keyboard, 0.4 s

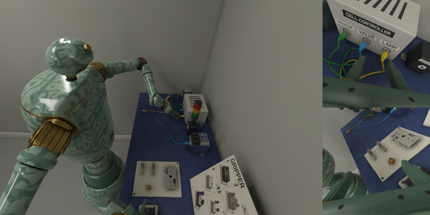R -100 708 229, 24 50 83, 88 24 -40, 110. L 140 752 817, 76 62 19, 25 -1 -97, 49. Base. Camera 835, 2 66 75, 100 -3 0

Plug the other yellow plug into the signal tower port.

L> a25 w12 q17
